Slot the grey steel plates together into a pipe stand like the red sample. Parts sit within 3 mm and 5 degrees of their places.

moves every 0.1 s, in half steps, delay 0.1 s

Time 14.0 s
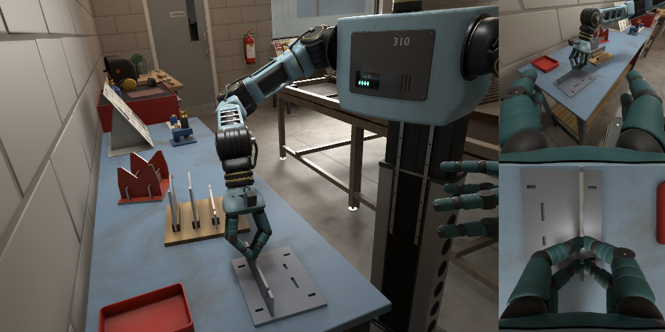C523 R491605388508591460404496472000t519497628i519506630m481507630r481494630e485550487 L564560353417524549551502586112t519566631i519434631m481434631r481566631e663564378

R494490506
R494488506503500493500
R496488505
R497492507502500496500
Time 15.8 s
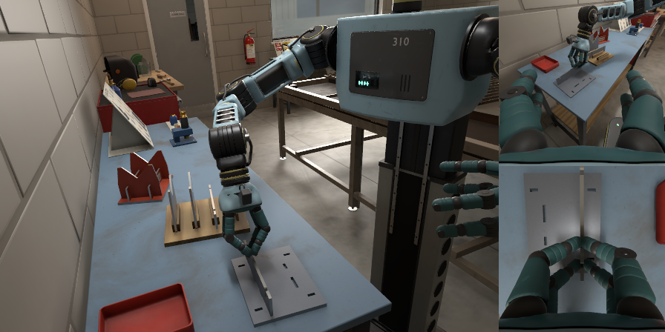C523 R490604388512592462404501472000t519494628i519505628m481507630r481493630e485549486 L564560353417524549551502586112t519566631i519434631m481434631r481566631e663564378

R500506507t500511494i500482488m500475485r500525485
R500506504t500505498i500491495m500484492r500516492
R500508504t500498501i500500499m500493497r500507497
Rt500495502i500504502m500497499r500503499
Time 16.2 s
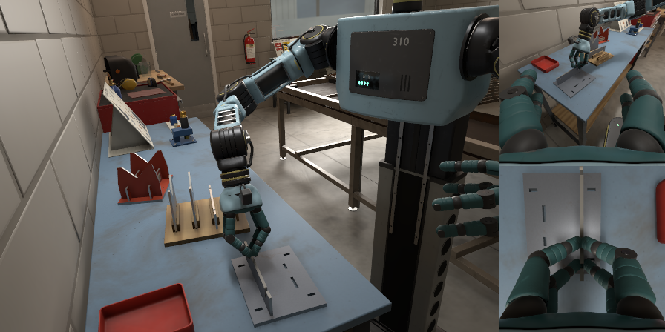C523 R490605388512591459404500472000t519494628i519505628m481507631r481493631e485550487 L564560353417525549551502586112t519566631i519434631m481434631r481566631e663564378

Rt500496501i500504501
Rt500499500i500501500m500494498r500506498
Rt500511494i500484490m500479488r500521488
Rt500521487i500470479m500467476r500533476
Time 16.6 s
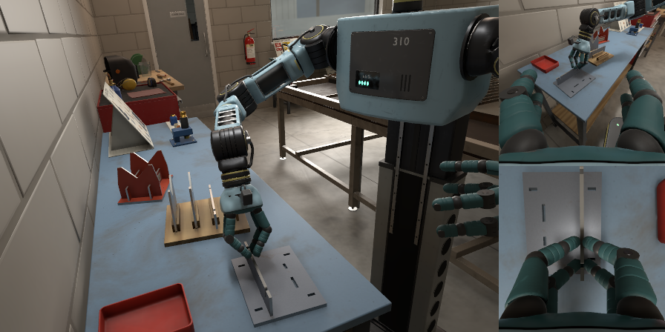C523 R490605388511591459404500472001t519491629i519508629m481508631r481492631e485550487 L564560353417524549551502586112t519566631i519434631m481434631r481566631e663564378

Rt500521486i500470477m500464472r500536472
Rt500514492i500479486m500471481r500528481
Rt500507497i500488493m500479489r500520489
Rt500501500i500497499m500488495r500511495
Rt500495503i500505503m500497499r500503499
